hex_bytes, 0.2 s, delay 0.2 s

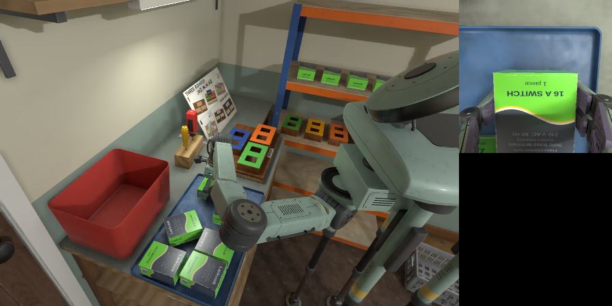R -38 754 751, -16 98 6, 34 0 94, 84. Base. Camera 788, 4 60 80, 100 -6 0

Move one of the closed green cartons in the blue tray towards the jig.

800800800800800800326800800800
